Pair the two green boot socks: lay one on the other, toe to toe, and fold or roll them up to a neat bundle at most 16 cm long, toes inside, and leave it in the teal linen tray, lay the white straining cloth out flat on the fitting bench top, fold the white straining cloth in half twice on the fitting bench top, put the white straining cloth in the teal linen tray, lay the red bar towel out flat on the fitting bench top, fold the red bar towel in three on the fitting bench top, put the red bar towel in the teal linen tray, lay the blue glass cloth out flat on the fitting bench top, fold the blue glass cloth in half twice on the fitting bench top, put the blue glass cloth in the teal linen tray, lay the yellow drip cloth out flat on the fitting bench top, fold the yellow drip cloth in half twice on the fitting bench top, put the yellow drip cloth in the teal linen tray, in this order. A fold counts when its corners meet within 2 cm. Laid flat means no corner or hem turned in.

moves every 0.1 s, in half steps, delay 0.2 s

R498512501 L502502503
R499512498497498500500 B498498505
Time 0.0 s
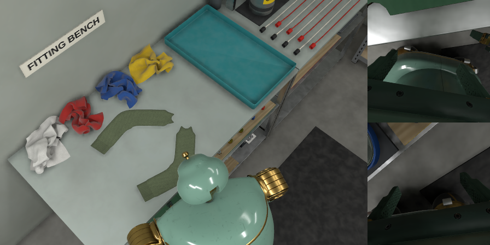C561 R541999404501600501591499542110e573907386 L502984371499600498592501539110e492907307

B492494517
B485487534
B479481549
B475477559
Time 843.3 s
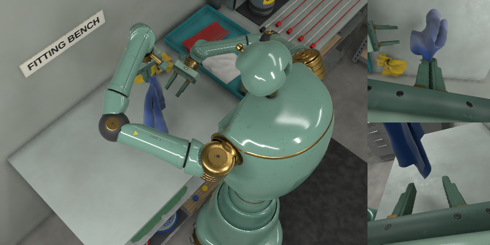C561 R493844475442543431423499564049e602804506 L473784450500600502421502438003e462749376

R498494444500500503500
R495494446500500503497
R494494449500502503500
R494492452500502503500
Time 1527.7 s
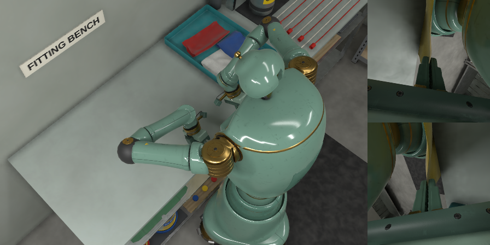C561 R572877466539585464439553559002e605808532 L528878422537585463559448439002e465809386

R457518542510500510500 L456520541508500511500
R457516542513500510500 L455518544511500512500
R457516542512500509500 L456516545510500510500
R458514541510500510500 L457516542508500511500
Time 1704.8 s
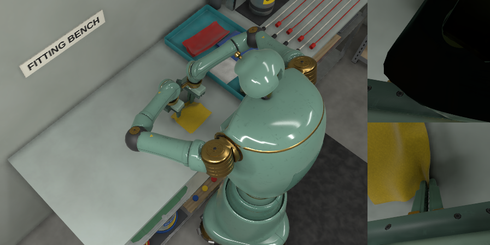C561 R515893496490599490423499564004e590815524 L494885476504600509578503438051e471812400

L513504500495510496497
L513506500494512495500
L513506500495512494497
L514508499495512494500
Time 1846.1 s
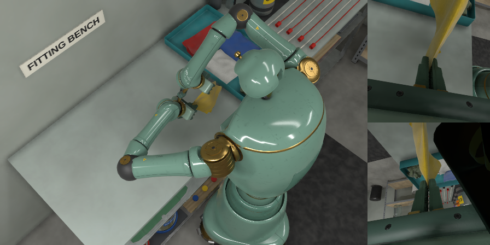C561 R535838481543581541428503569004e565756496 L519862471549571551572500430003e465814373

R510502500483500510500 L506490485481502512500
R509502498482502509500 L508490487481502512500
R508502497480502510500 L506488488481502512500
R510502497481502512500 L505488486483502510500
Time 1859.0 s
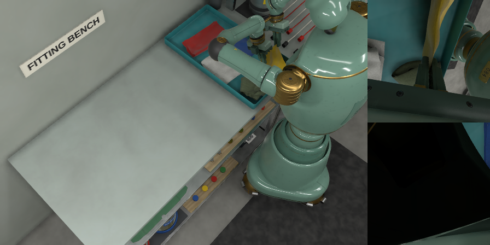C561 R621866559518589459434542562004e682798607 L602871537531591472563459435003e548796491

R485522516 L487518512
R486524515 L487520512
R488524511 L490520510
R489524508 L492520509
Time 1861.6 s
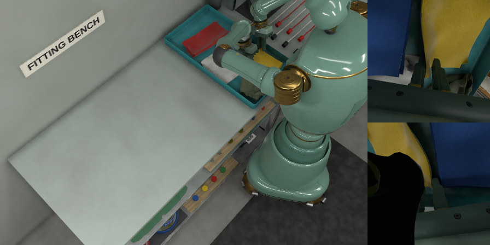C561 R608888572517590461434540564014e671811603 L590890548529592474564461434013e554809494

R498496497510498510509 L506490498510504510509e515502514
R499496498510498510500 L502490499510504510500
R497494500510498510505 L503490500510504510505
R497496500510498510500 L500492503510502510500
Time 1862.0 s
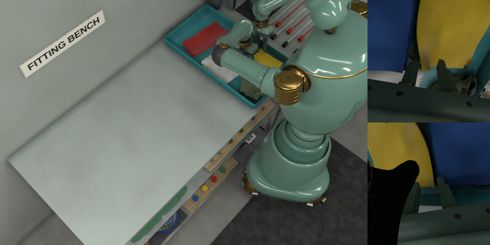C561 R607888573511594466431531566031e673810604 L589888549523595480566469432031e552806494

R497498502510498510504 L497492502511502512503
R496496505511498512500e472506493 L497494502511502512500
R495496506511500512500 L494494505511502512503
R493498508510500510500 L495496506510500510500
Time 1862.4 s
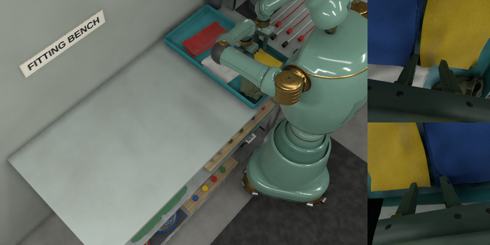C561 R605887575504596473429521567040e676809604 L587887551516598487568479430039e551803493

R494498505509500508504 L496498505507500510500
R497498502506500505500 L497498502506500508500
R498498501505500504500 L500496503
R500500500 L500498500502500503500
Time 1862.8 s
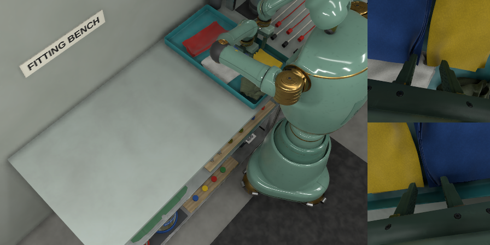C561 R603886577496598480428511569044e677808605 L585886553509599494569489429042e550801493

L503500498501500502505
L505500496
R504500495 L506500498501502502496
hold
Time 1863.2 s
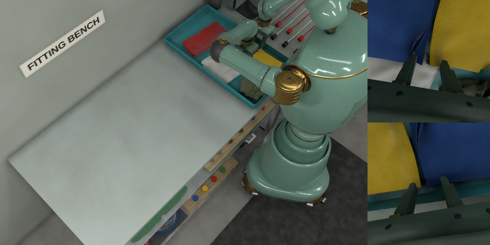C561 R602886578494598482428508569044e677808605 L584885554507600496570492429047e550800493

hold
L505498496500500500500
hold
hold
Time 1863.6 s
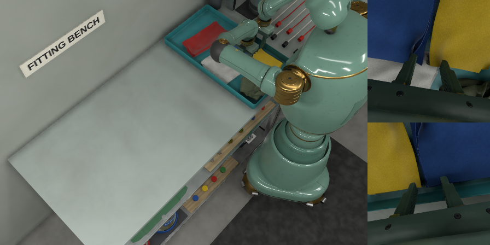C561 R602886578494598482428508569044e677808605 L584885554506600496569493428043e550800493

R504490495504498502504 L502492499502500503505
R504478495507498502505 L501482502505498504500
R504468495509500506500 L501470502509498506500
R504464492510500507503 L501462502512500506504
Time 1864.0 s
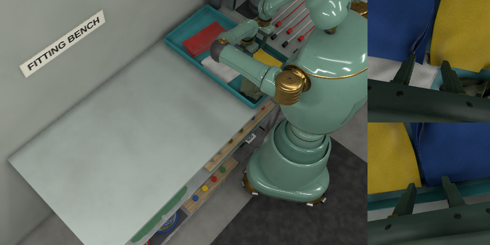C561 R602884578493598484428507569049e677807605 L583884554506600497570494428048e550800493

R509464488509500506500 L503462498512500506500
R512470483507500502500 L510468493508500504500
R519472476 L518472487504500502500e501500502
R527474470503498500505 L524476479503500500504
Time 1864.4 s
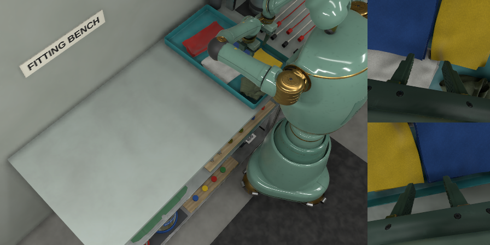C561 R603876576489599490428499569052e679803606 L583877554503600505570502429052e548794490

R536476461504498499500 L532478469503500500500
R540482457 L534480462503500500500
R542488456502500499500 L536484455503500500500
R540496457502500499503 L536490455503500500503
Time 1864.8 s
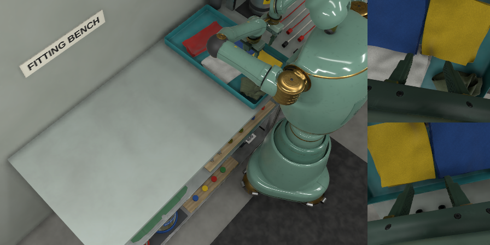C561 R608871570488599492427497569057e682800607 L588871549502600508570504429056e546789489

R535500464 L534494462
R527500472503500500500 L528498474
R518500484 L518502487500500500500
L508502494
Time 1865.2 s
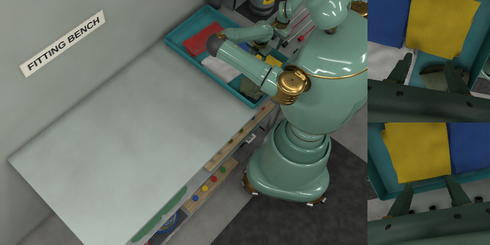C561 R616869562488599493427496569060e683799607 L594869541502599510570506429059e545786488

L505502496
hold
R504502495 L506502498498500501496
R505502496 L505504494
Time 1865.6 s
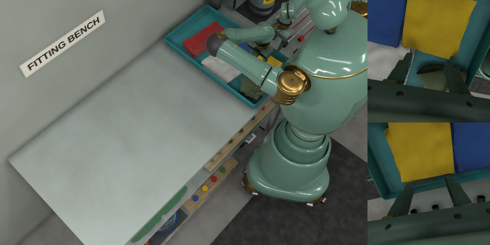C561 R617869561487599493428495569060e684799607 L595869540503599510570505429059e546785488

R508500497499500498500 L506508491497500502492
R512498496497500500500 L509516488494500505500
R516498498497500502500 L512520486492500506490
R519498498497500502500 L512524483492500506500
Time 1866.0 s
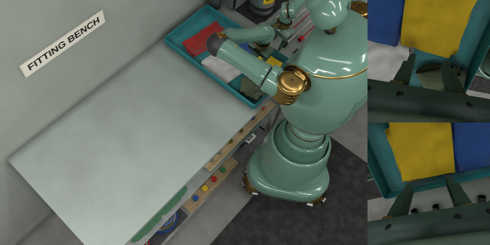C561 R618869561488599493428496569060e685799607 L595870539502600508570505429047e546786488

R518498497496500501500 L511526482492500506489
R518498497496500501500 L511528482489500506500
R519498498496500501506 L513526480489500506492
R522498496496500501500 L514526479492500506500
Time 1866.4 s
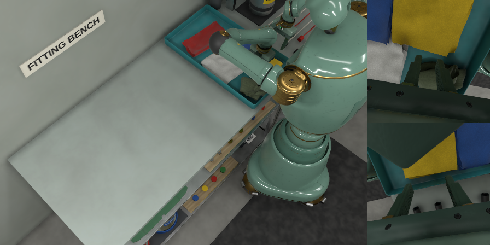C561 R621868562486598489428497569060e690799607 L597876536498600502570503429026e549787492

R522500493496500501500 L513528480493500508492
R522500493497500502500 L510528483495500506500
R522500493497498502500 L509526486495500506496
R522500493 L512526486495500506500
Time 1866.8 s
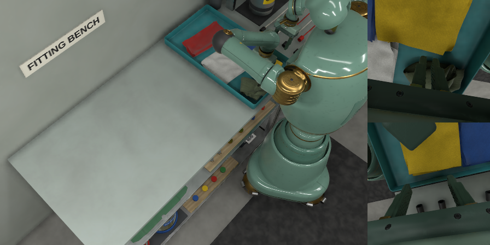C561 R625867562485598485428499569066e697799607 L598881532493600495570501429010e552790496

R520502493497500500504 L512524489496500505495
R516502495497500500500 L508518491497500502500
R512502496498500501500 L507514492497500502500
R509502496
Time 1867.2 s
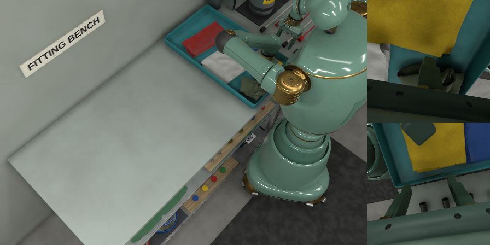C561 R628866561483597483428500569070e702799606 L599887530490599492570501429000e555793498

hold
hold
hold
hold
hold
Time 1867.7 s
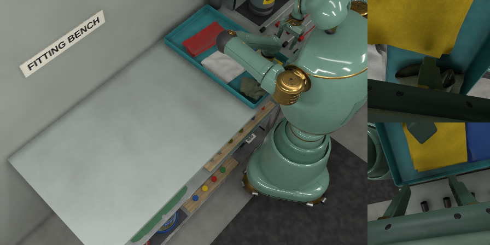C561 R629866561483597482428500569070e705799606 L600888530489599491570501429000e556794499

hold
L506498498500496500514
L508496497500492500511
L509494498503488500500
L512494499503484500507
L513494498500482500500
L515494496500480500509
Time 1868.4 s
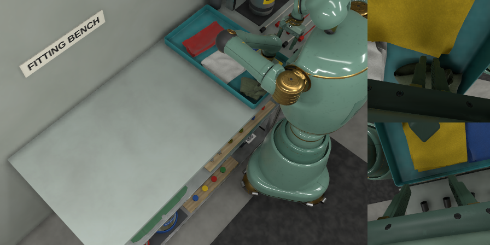C561 R629866561483597482428500569070e705799606 L600887530490599491574501432011e556793499

L515496496502478499500
L515500496502478499508
L515502496503478500500
L515504496502478503509
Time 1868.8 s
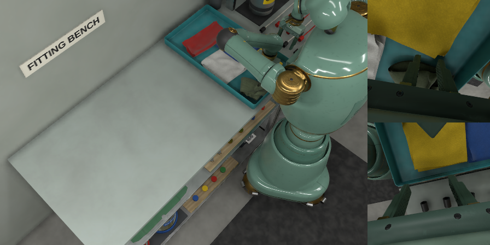C561 R629866561483597482428500569070e705799606 L602886529492599490583501444030e557792500

L515506496502478503500
L515510496503480500507
L516512495503482500500
L515514496501482502504
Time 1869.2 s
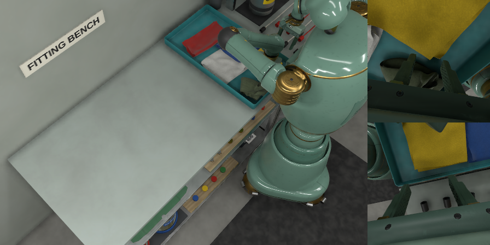C561 R629866561483597482428500569070e705799606 L604886529493599490591503459047e558791501

L512512496501486502500
L509508496501490502500
hold
L508502497
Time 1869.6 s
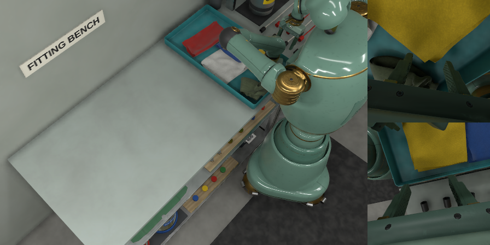C561 R629866561483597482428500569070e705799606 L606889528494599491596503471058e559793502

hold
hold
hold
hold
